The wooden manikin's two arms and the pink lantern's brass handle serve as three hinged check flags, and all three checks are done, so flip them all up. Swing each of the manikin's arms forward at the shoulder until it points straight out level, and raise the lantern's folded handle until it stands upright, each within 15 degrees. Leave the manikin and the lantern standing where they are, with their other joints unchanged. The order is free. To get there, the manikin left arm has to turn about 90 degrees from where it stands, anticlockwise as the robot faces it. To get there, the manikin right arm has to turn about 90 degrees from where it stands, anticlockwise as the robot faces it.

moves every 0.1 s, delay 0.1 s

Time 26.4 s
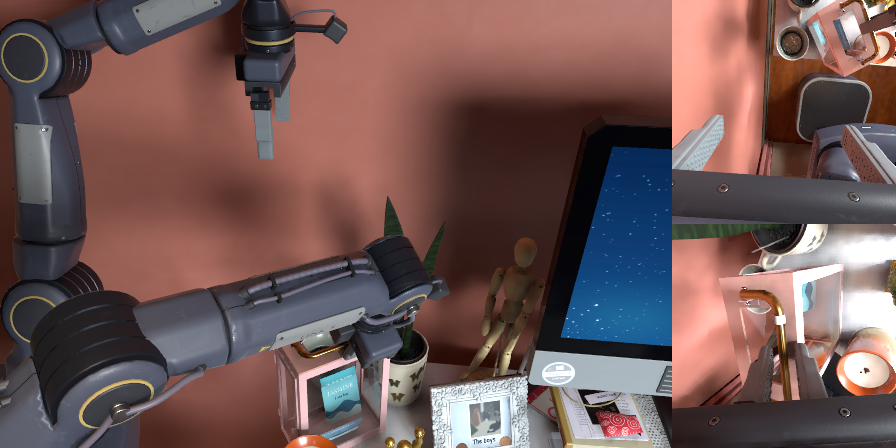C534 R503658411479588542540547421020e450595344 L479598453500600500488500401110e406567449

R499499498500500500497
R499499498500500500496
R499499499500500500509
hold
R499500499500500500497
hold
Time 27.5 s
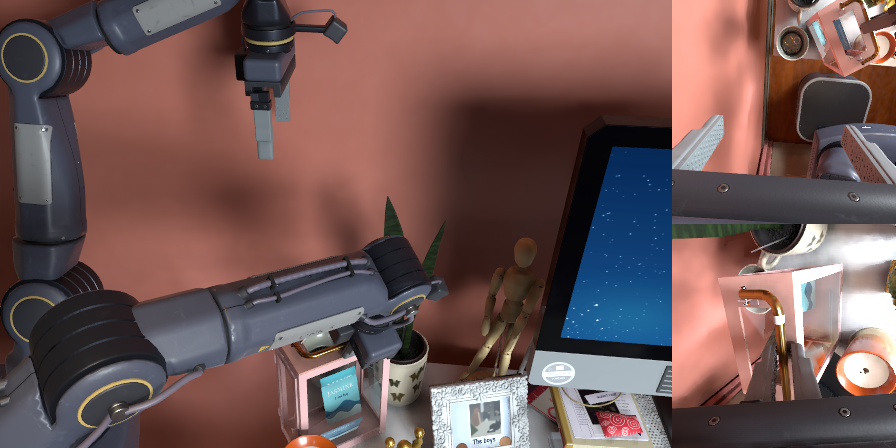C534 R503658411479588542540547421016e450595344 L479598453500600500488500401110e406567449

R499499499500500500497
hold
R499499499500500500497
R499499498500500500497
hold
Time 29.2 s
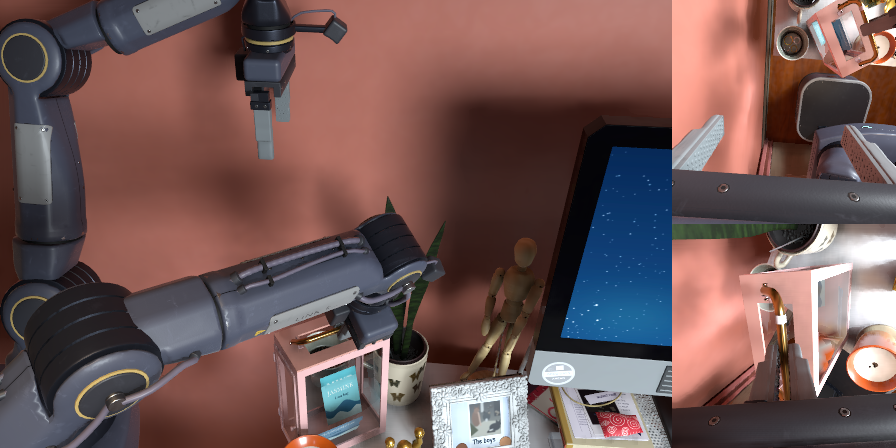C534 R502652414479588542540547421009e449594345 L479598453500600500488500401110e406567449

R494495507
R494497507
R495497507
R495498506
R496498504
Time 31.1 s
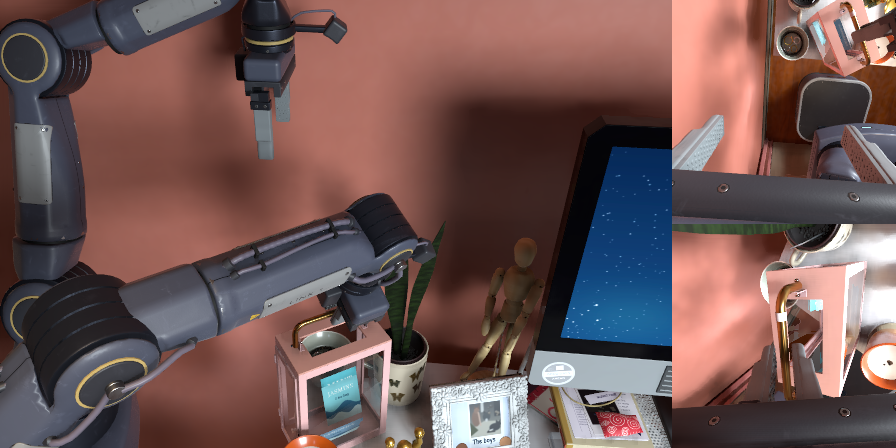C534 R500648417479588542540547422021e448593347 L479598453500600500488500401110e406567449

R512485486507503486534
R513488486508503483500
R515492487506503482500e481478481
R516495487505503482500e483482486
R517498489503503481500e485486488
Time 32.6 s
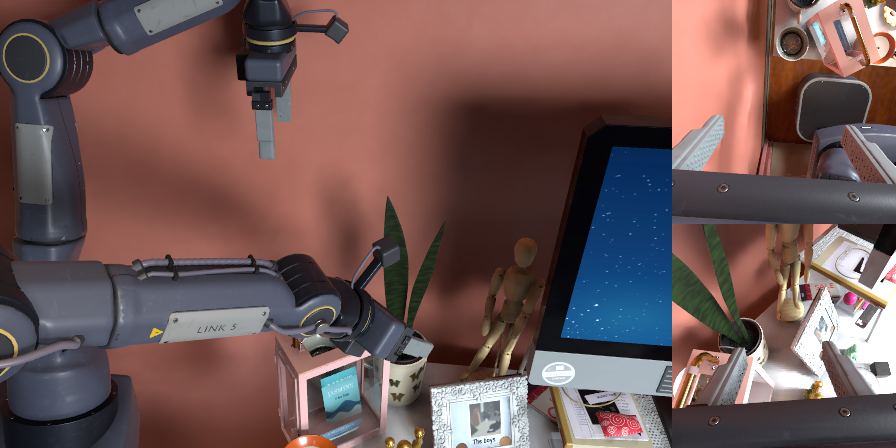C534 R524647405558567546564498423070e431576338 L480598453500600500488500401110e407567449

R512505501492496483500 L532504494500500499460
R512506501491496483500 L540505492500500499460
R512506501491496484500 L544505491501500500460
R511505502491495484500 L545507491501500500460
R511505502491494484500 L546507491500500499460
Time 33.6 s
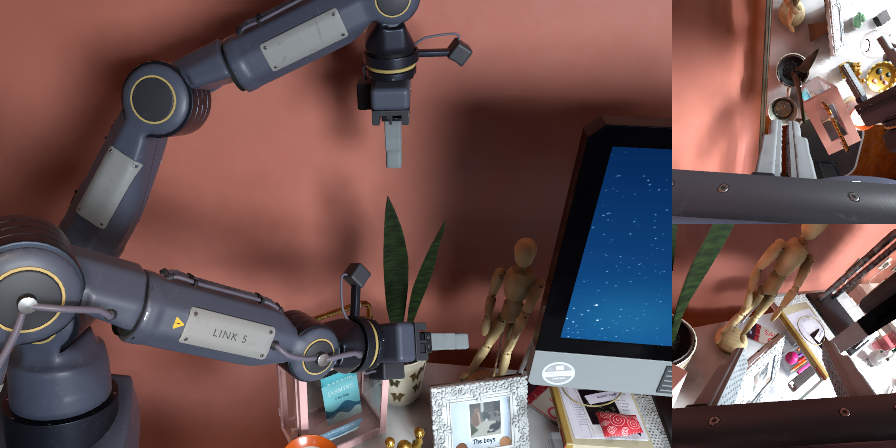C534 R538654408581539543558438447070e431585359 L524605445510599498488500401000e446579442

R510504505491493485500 L548509491498500483500
R510504506491492484500 L549511491498500482500
R510504506492492484500 L548511492498500482500
R510504506492492484500 L546513492498500482500
R510505507492492484500 L545515492499500483500
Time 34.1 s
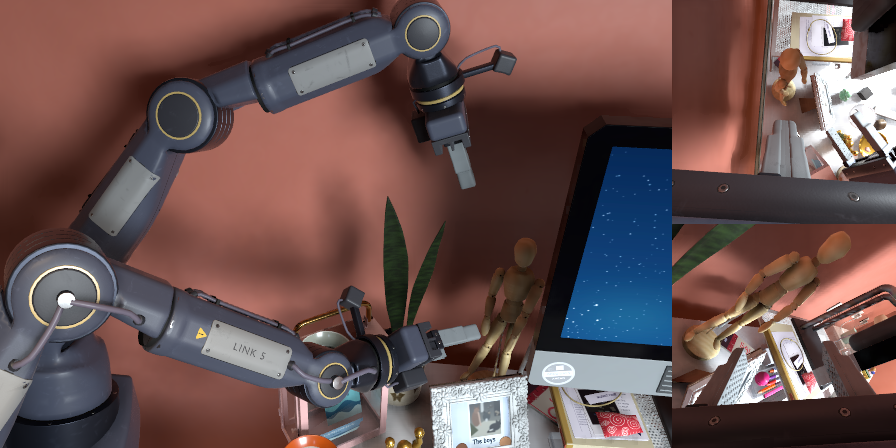C534 R544657411584524549543416466070e434594368 L549611440539592495488500401000e453584441

R510504508493492484500 L542518493499500484500
R510504508493492484500 L537520493499500487500
R511503509493492484500 L527519495499500492500
R511503510494493484500 L517517496
R511503510496495487500 L507509498500500498500
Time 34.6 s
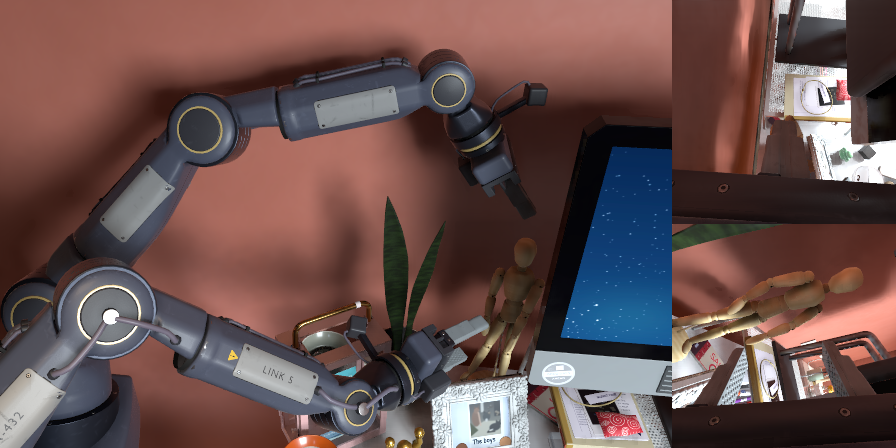C534 R550659416580508559521403484070e441608374 L570621437559581493488500401000e459589441

R510503510497496491500
R506501505499498495500 L498498499
L499499499
R499498499
hold
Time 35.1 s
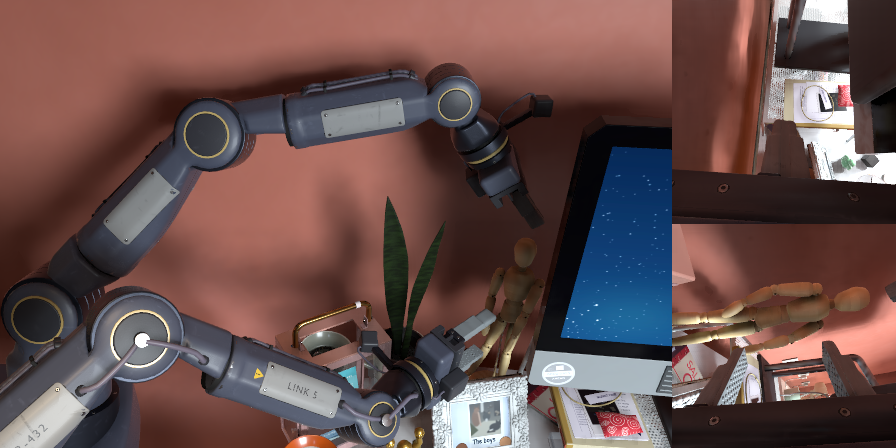C534 R555661420577499564508401490070e445617375 L573623436560580493488500401000e460590441

hold
hold
L497498498
hold
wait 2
R505499505 L497506499
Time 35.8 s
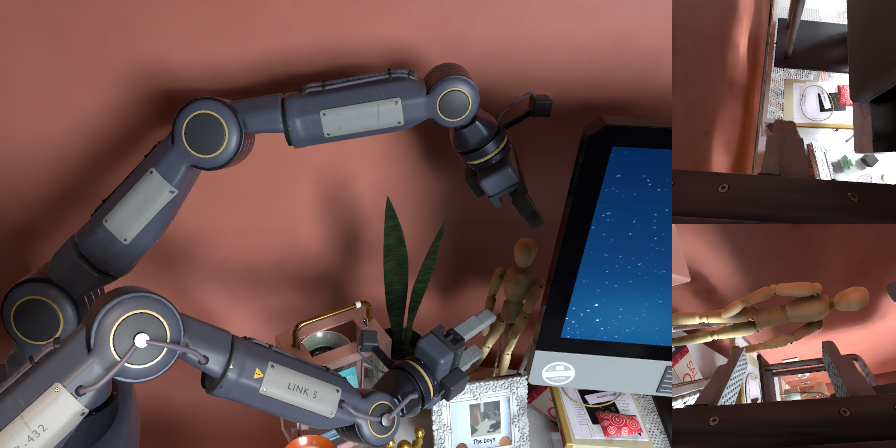C534 R555661420577500564508401490070e445616375 L572623436560580493488500401000e459590441

R512499511 L496513500
R516499515500501499500 L497515500
R517498516500502499500 L498511499
R516498515 L498507499
R515498512500501500500 L498504499
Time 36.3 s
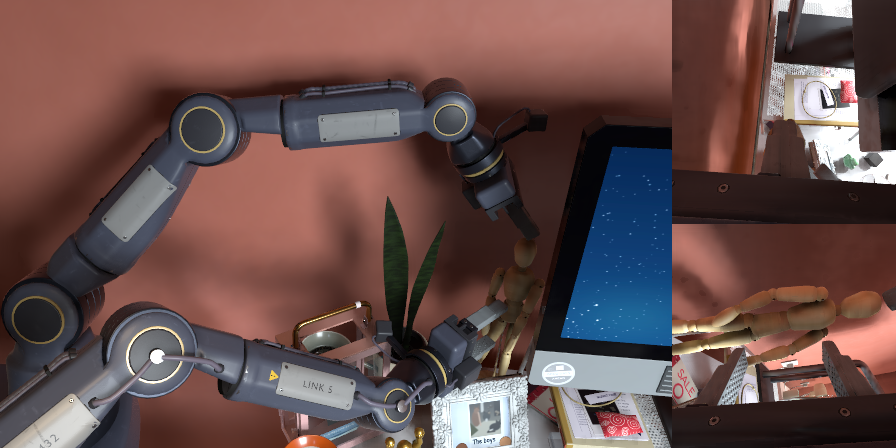C534 R561661426578499563507401490070e448623374 L572629436560580493488500401000e458589443

R513498510500501500500
R511499507500502501500 L499502499
R508497500501504504500
R505495492502506506500
R503490488502509508500
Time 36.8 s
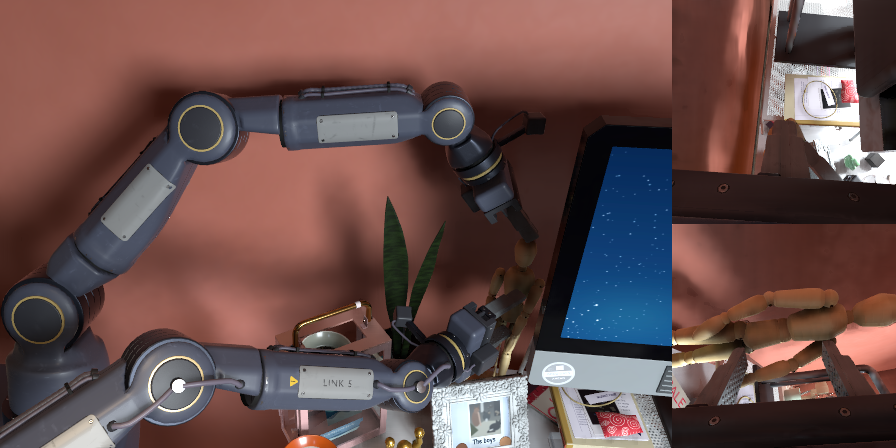C534 R569661430580501560509401489070e452630372 L572629436560579493488500401000e458589443

R503490485502512509500
R503486484503514509500
R502484482503515508500
R501480483502515504500
R501479485500514502500
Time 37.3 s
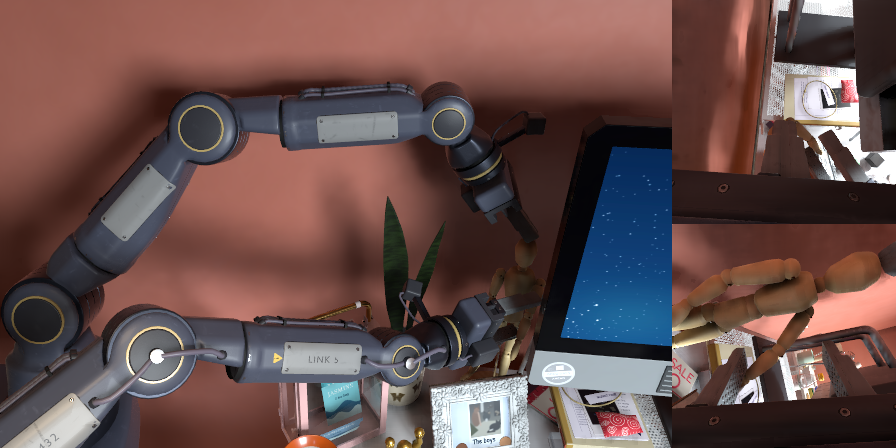C534 R571655423590511542521404481070e447622375 L572630436560579493488500401000e458589443

R500478489499511500500
R500475491497508498500
R500476493495505496500
R501476494493502496500
R502480494492500497500
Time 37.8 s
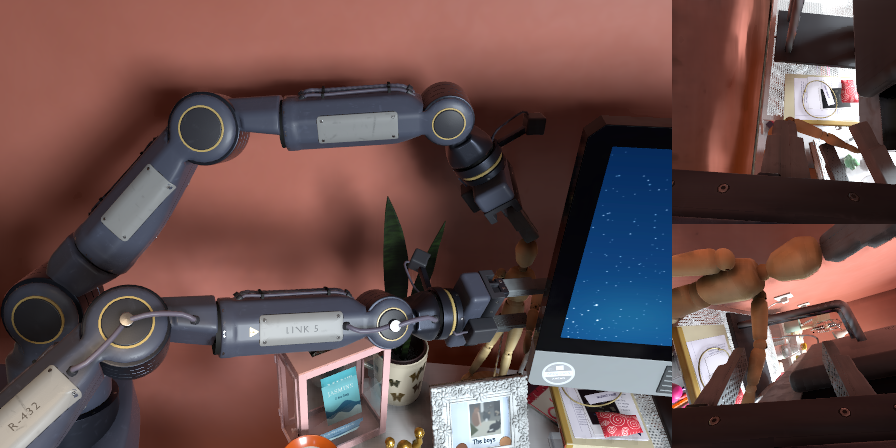C534 R571644418596512525517403481070e439625384 L572630436560579493488500401000e458589443

R502483493492499498500
R501491495
hold
hold
hold
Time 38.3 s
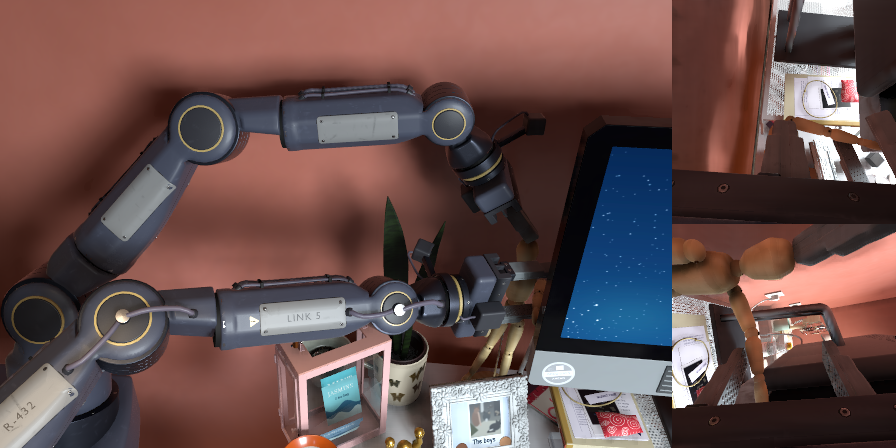C534 R573637416596512525514401491070e440621381 L572630436560580493488500401000e458589443

R490502500500500500504
R482506500
R477508502503500502500
R478510502507500505500
R480510503511500508497
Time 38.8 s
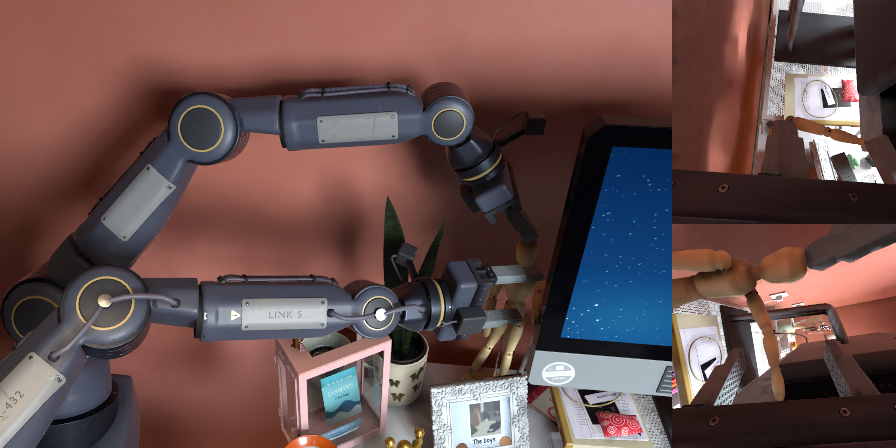C534 R566640417596513525516402488074e435618384 L571630436560580493488500401000e458589443

R483509502513500511500
R484508502515500512500
R485508502516500512500
R486508503515500512500
R488508502515499513500
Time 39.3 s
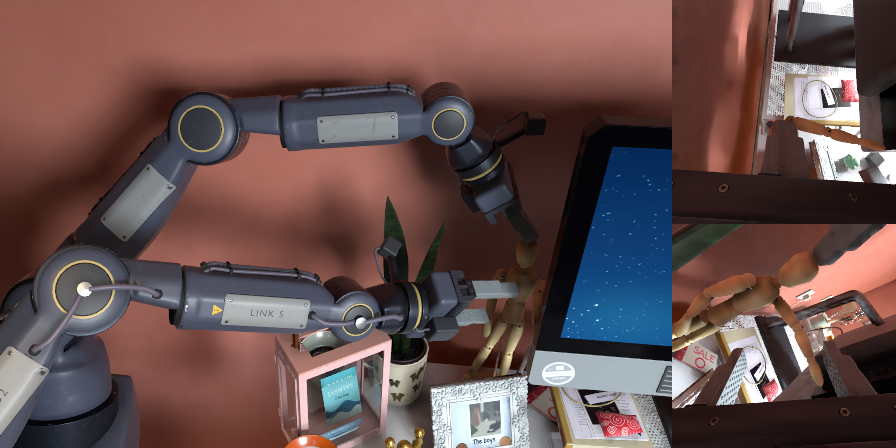C534 R557646418592524530534413464071e432607381 L572630436560580493488500401000e458589443

R489510501515499513500
R491511501515500512500
R493512502515500512500
R497512503515499512500
R501512503515499512500
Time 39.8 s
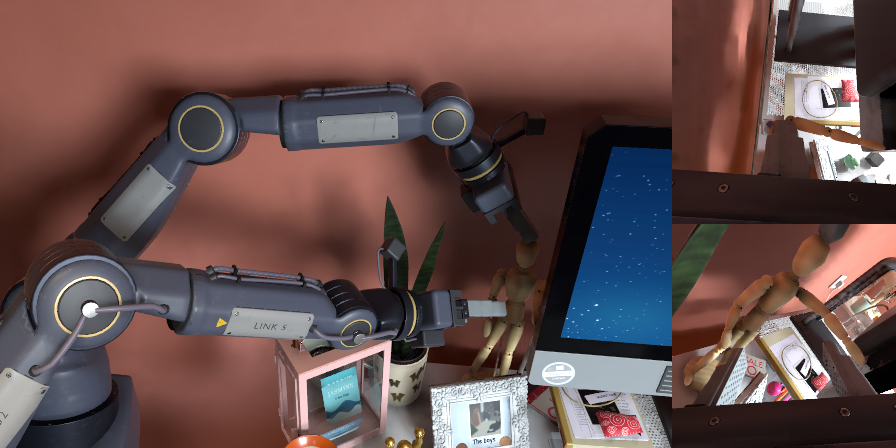C534 R553652420586534538551436443071e437598369 L571630436560580493488500401000e458589443

R503512504515500512500
R503510505516500512500
R504510506516499512500
R505510507515499512500
R505510509515499512500
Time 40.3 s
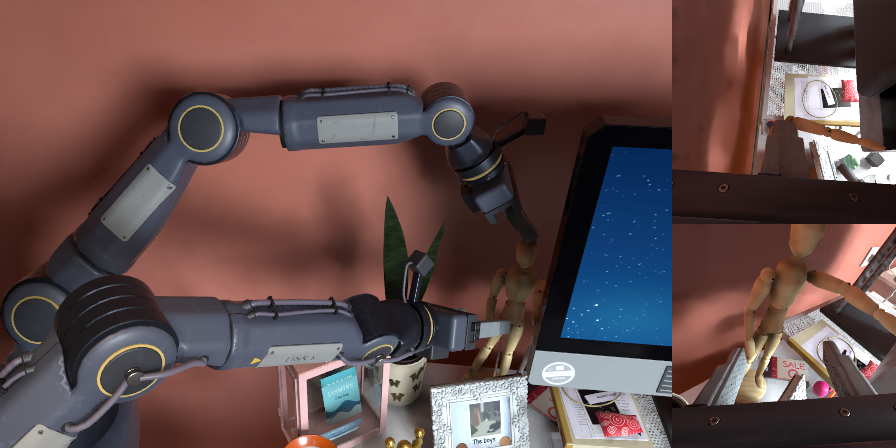C534 R555658423578539549562467429071e449601356 L572630436560580493488500401000e458589443

R505509511515500511500
R507508512514500510500
R509509515509500507500
R512509517504499503500
R513509517
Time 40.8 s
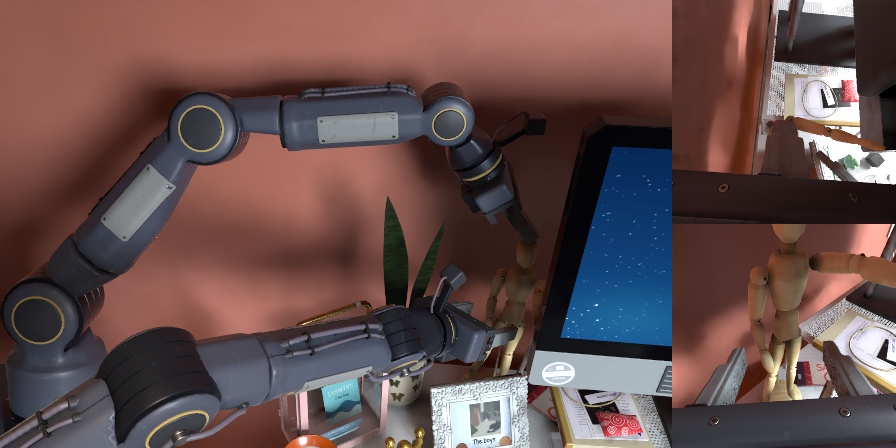C534 R560663430571540558565493425071e458612351 L572630436560580493488500401000e458589443

R514508513
R512505510500500498500
R510503508499499496500
R507497503497497491500
R504492498496495486500
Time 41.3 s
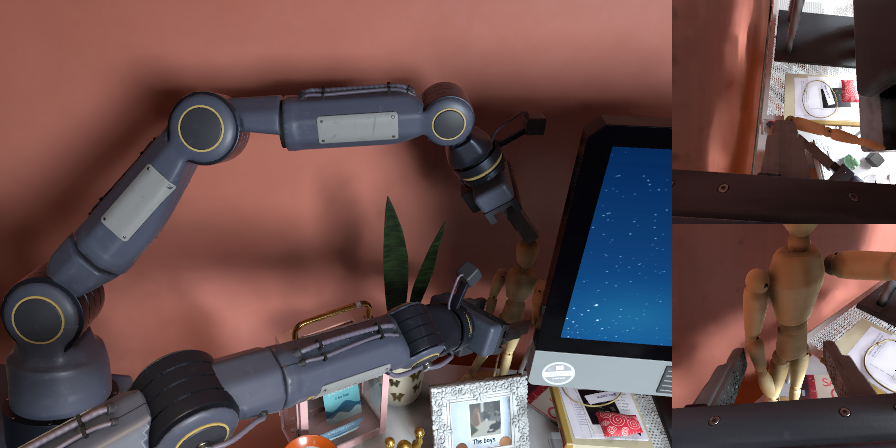C534 R567667436571538559567490426071e460628359 L572630436560580493488500401000e458589443

R501488495495495482500
R498489495494495482500
R496488496494496482500
R496489496494497482500
R495489496494497481500
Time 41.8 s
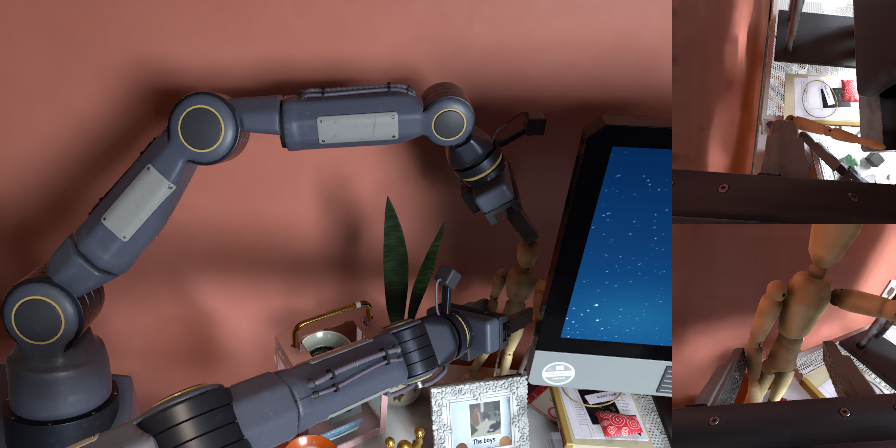C534 R567662435575522562565462434071e465629350 L572630436560580493488500401000e458589443

R495490495494497482500
R494491494493498482500
R493491494493499482500
R492492495492499482500
R493492494492499482500e504508489
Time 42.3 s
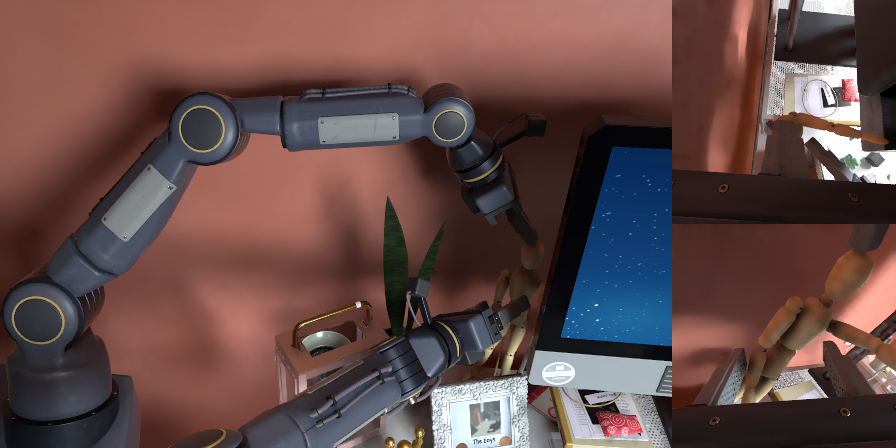C534 R565658432578505563550434443071e469633339 L572630436560580493488500401000e458589443

R493493494492499483500e503506491
R493493493491499483500e502503491
R493492494490499483500
R494491493490499484500
R494491493488498485500
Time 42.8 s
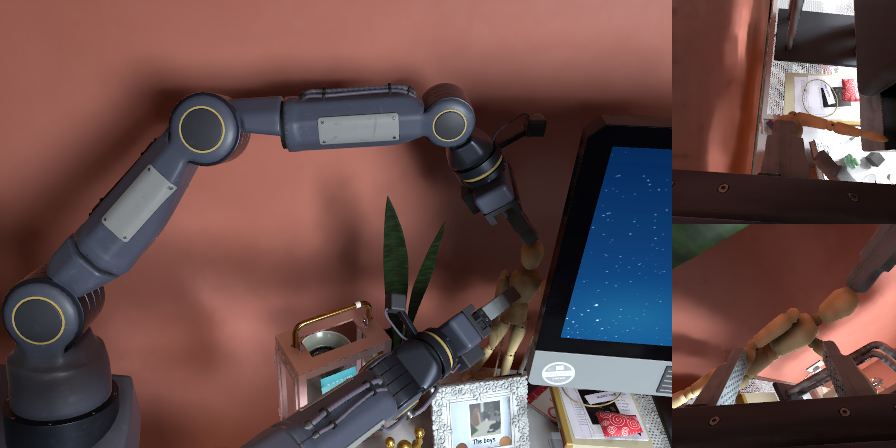C534 R562654429576492564527413458071e470634334 L572630436560580493488500401000e458589443

R495490492487497486500
R498488490486496488500
R501487488486496490500
R505485485489498493500
R506485485492499496500
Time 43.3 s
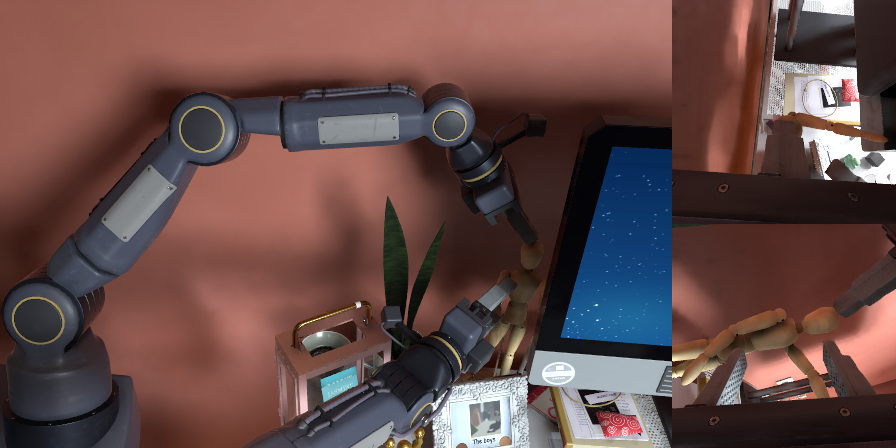C534 R562649425571493570508402481071e470628329 L572630436560580493488500401000e458589443

R505485488497499499500
R502485493
R500490496501499501500
hold
hold
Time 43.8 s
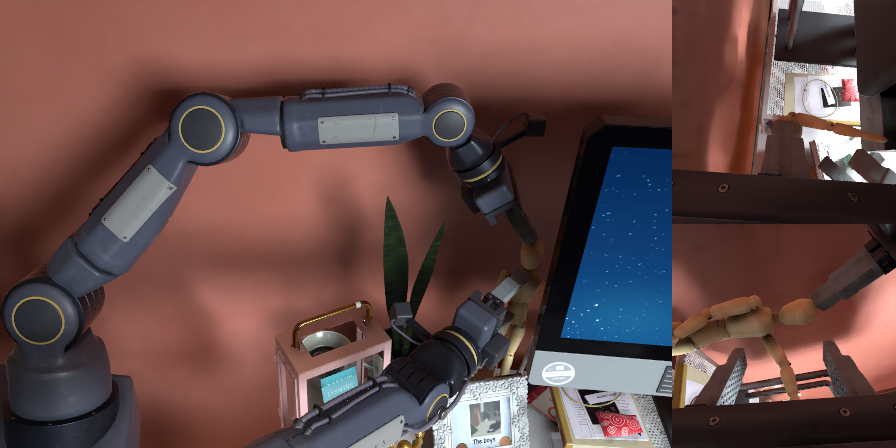C534 R564643421570495572508401486071e469624326 L572630436560580493488500401000e458589443

hold
hold
hold
R497499500
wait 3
R493501499502501504496 L499498499
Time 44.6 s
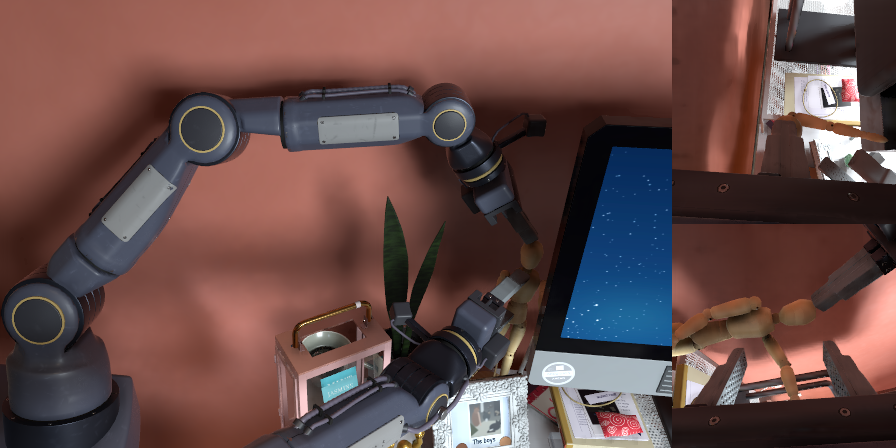C534 R564643421570495572508401485071e469624325 L572630436560580493488500401000e458589443

R488504499505502509500 L498496499500500500540
R487505500507502513500 L498493499500500500540
R488505500508503515506 L499492499500500500540
R489506501508503516500 L499495499500502501540
R490507502508503516500 L498498499500504502537
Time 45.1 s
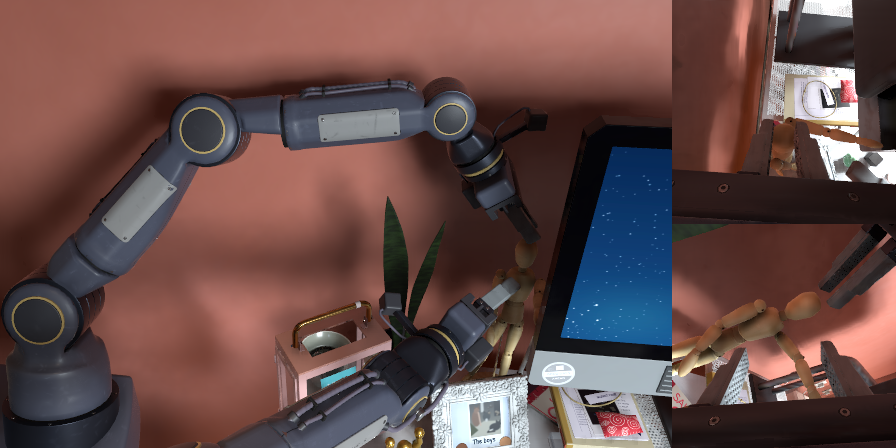C534 R559645421573501569526407474067e467619325 L572628436559580493487500401026e458589442

R492508502508503516500 L498498499500505503500
R494507503508503516500 L498499499500505503500
R496508504508503516500 L497499499501506503500
R499509504508503516500 L497499499501506503500
R500509505508503515500 L498499498501505503500
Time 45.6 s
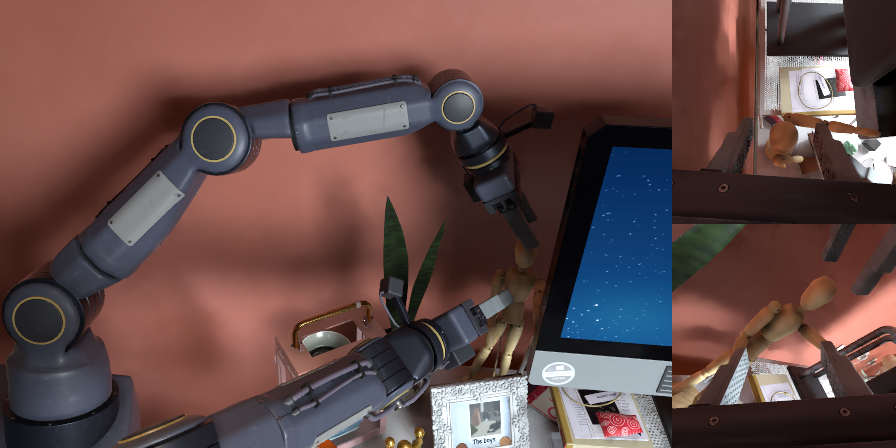C534 R556650423574512566549423459067e465614328 L571628436554583488478500402056e461593442

R501509504508504515500 L498500498500504503500
R502508505508504516500 L498503498500503502500
R503508505508503516500 L499508499
R503508505508503515500 L500513499
R504510504507503515500 L500515499
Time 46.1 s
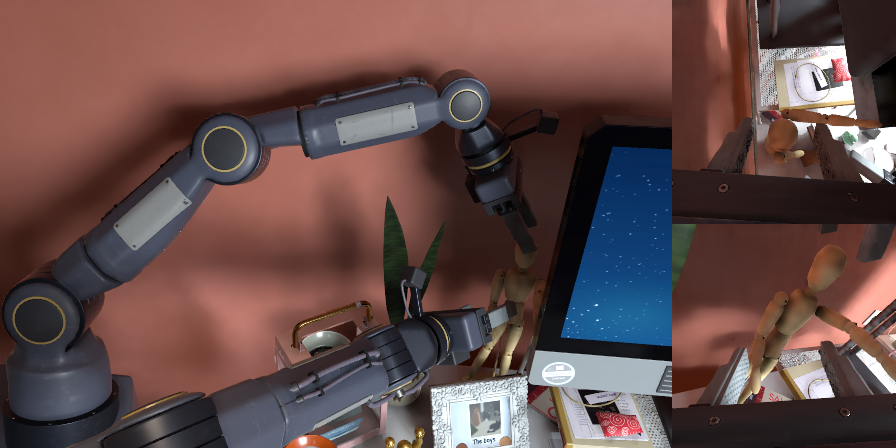C534 R558655426573524564565447445067e464614334 L571631436550585485473499404056e464596442

R505510506506502513500 L499514499
R505509506504502509500 L499511499
R503505503502501505500 L499509499
R499500501501500501500 L499506499
L498502499
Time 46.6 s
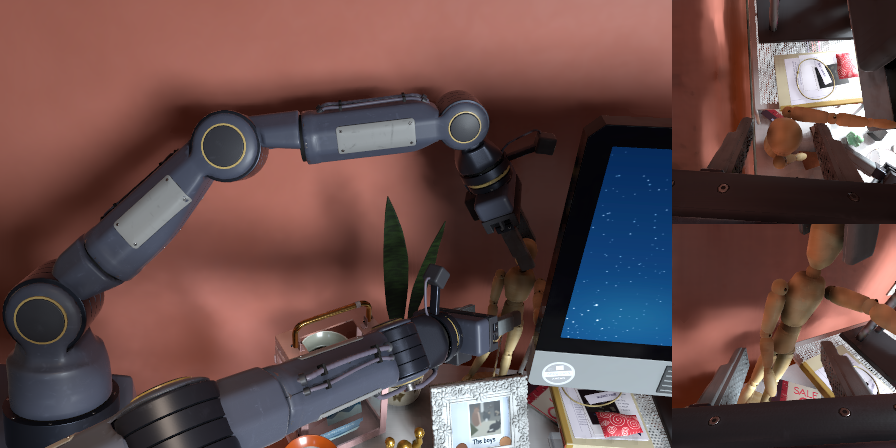C534 R561660429570531564571463440067e464617341 L572637436550585485473499404056e464596443

hold
hold
hold
R501500501 L499499499501500499496
R504500502500500499500 L500499498
R505501503
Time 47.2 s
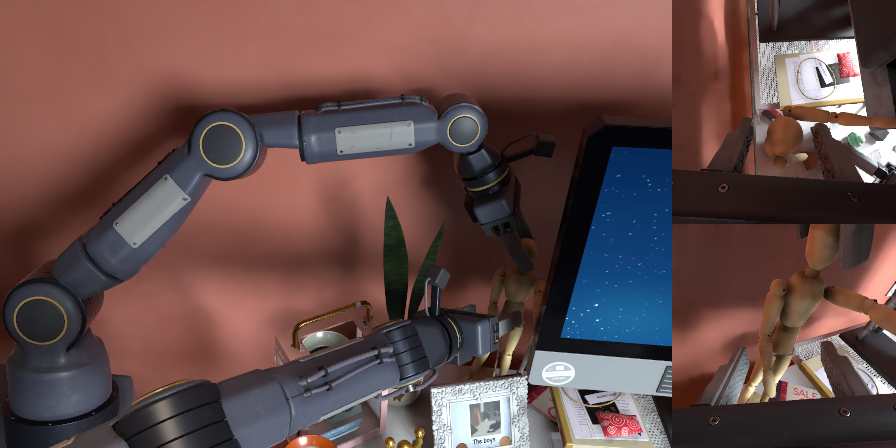C534 R561660429571530564571463440067e464617341 L572638436551585486473500404055e463596444

R505501503499500499500 L499499499500501500496
R504501504499500498500
R504501504 L498498499500500499496
R504500503500501498500
R504500503 L498499499500500500496
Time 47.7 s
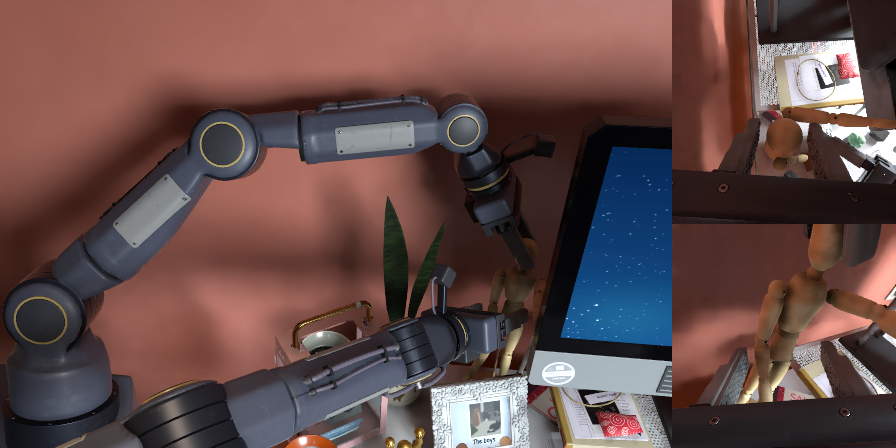C534 R564661431571529564570461440067e465622344 L572638436552584485472500404044e463596444

R504501504499500499500 L499500499
R505501503499500499500 L499501499500500500496
R504501503
R503500502500500498500 L499500499500500500496
R501497499499499492500 L499500499
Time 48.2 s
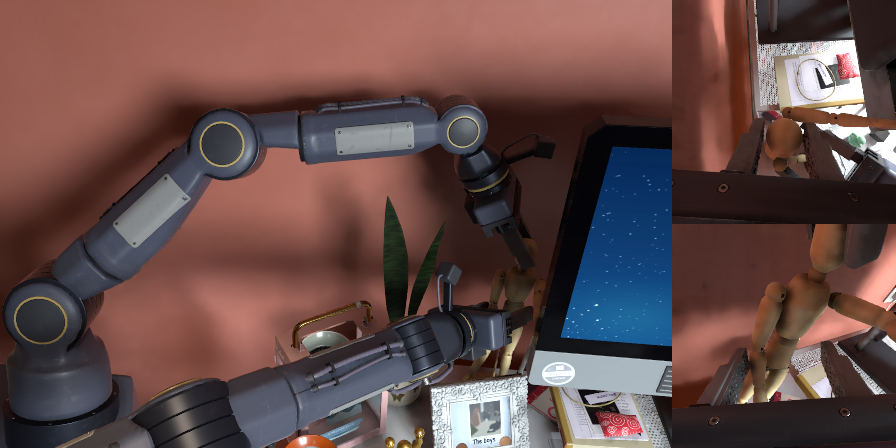C534 R567662434572529563569459440067e464626349 L572638436551585485472500404032e463596444

R499493495497498485500 L499500499500500500496
R497492494497497482500
R496491494497497481500 L498499499500500500496
R495491494496498482500e510528475 L498499499500500500505
R494490494496498481500e508528479
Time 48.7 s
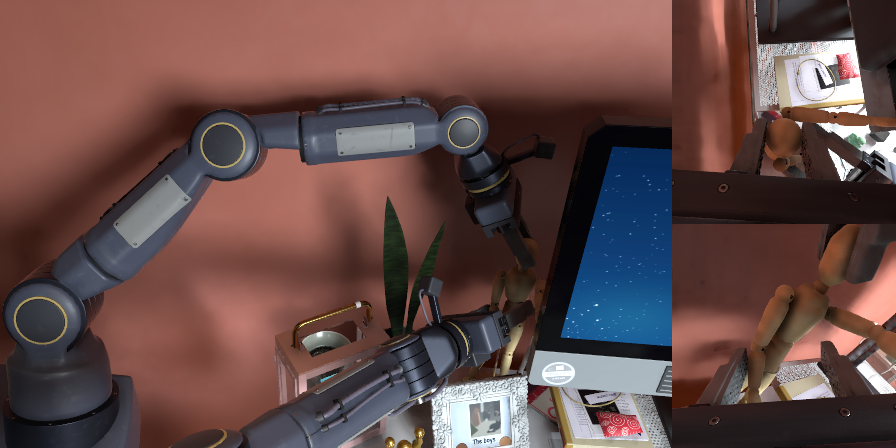C534 R567659432575513565557438446067e469634340 L572638436551585485472500404031e463596444

R494491494496498481500e505529481
R494491493495498482500e505529484
R494492494495498483500e503527486 Le503503499
R493492493494498482500e501524487
R493492493493497482500
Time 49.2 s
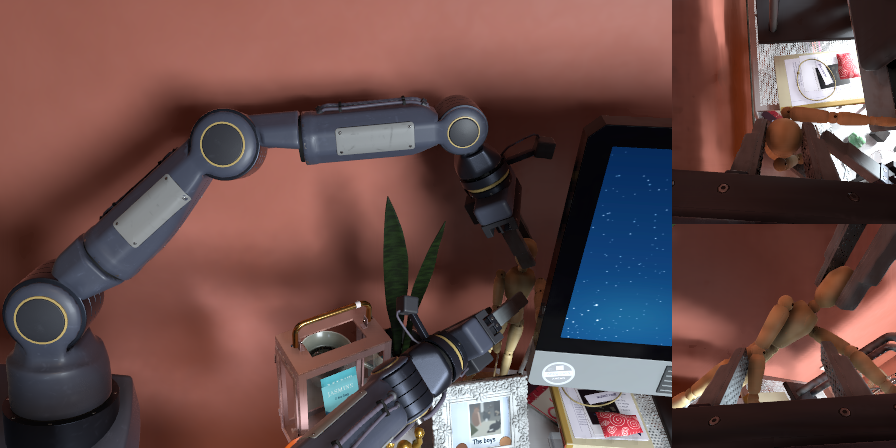C534 R564656429574495567535418455067e472646330 L572638436551585485472500404031e463596444

R493491494492496483500
R494491494491495485500
R495490493490495485500
R498489491488495487500
R502488489487495489500
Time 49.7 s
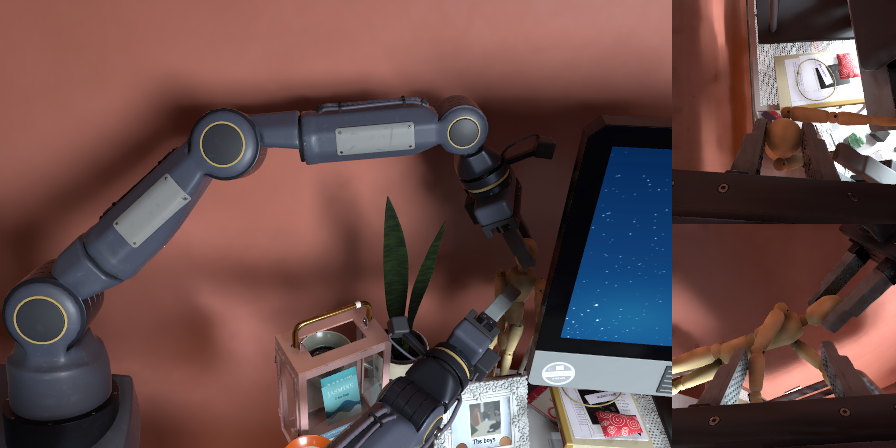C534 R563652426566487574513405471067e472652324 L572638436551585485472500404031e463595444

R505486487488496493500
R506485488491497497500 L499499499500500500500
R505484489496500500500
R502484492499501501500
R500490495 L498499499
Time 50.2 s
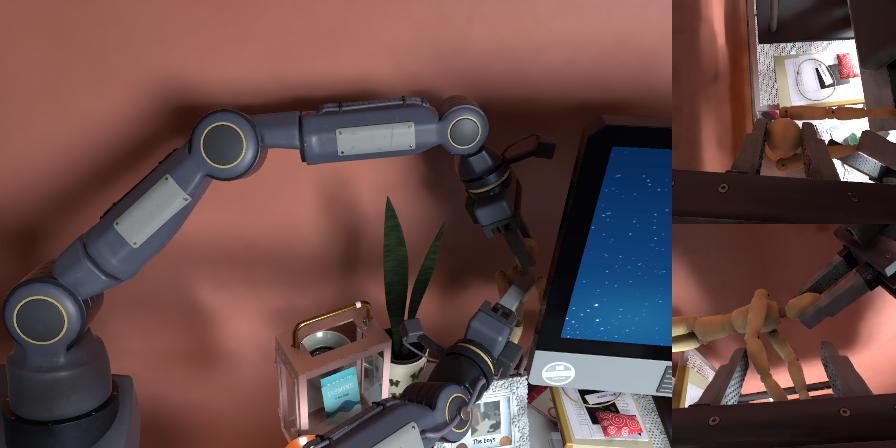C534 R566645420562494578507401487067e471635323 L572638436551585485472500404031e463596444

hold
hold
hold
R494502492500500500540 L499499499500500500535
R488504484500500501540
R481501473500500500540e500516455
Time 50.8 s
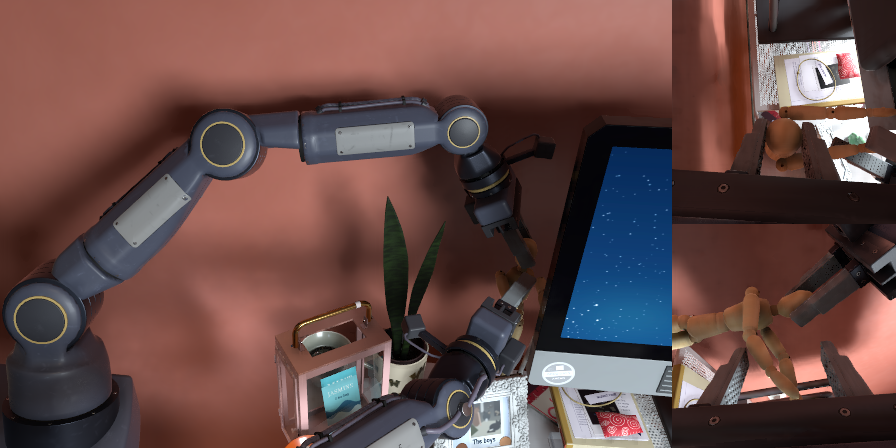C534 R565644419562494578507401487067e471633321 L572638436551585485472500404031e463596444

R476495469501500500538e498520450
R475488468e495521451
R475481472e493506459
R476477475500499499500
R477474476e487462472
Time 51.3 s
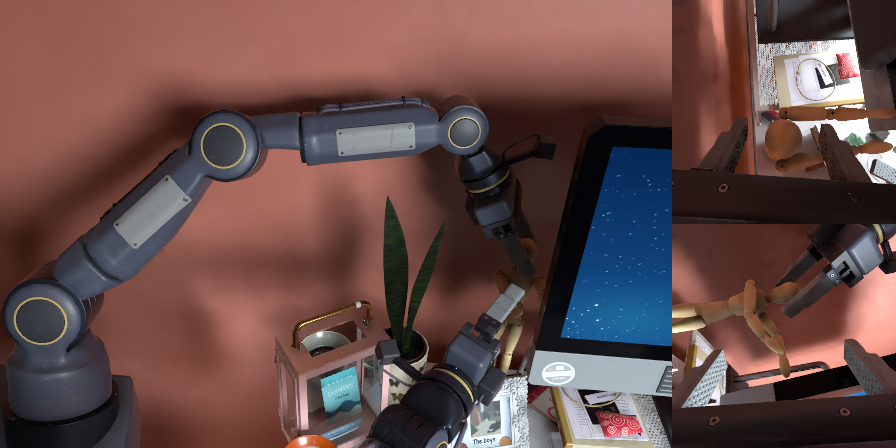C534 R555640405562494578508401486110e469641298 L572638436551585485472500404066e463596444

R479477479e486463477 L498496499
R484481484e489476484 L497491500
R490488491e494490491 L496484500501500500540
Re498499496 L495476500500500500540
R498498500500500500500e501504500 L491470499500500500540
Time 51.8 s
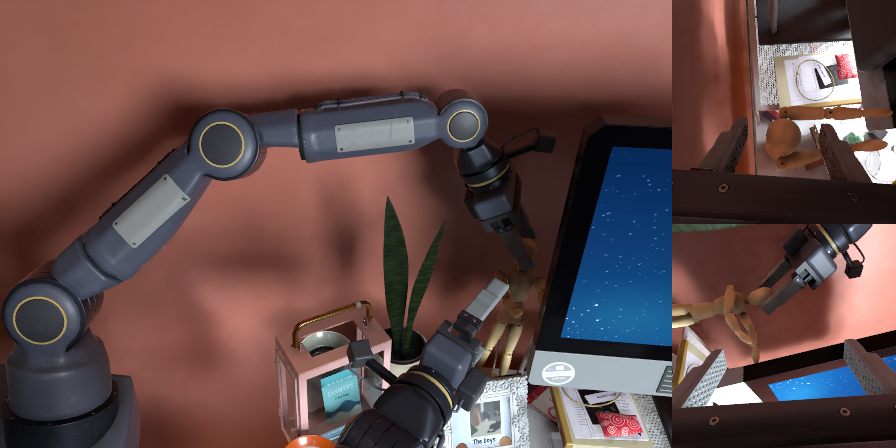C534 R547630395562494578507401486110e463625287 L571635436551585485472500404066e463595443

Re501504500 L488465500500500500540
R498499500 L486464501500500500540
L484465501500500500527
L485472501
L487477501
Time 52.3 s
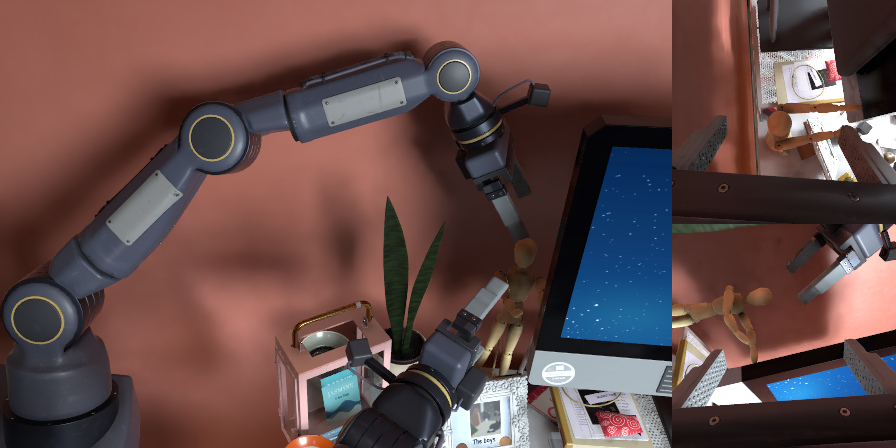C534 R547630395562494578507401486110e463626287 L566618436551585485472500404106e461591442

L491486500
hold
hold
hold
L498499500
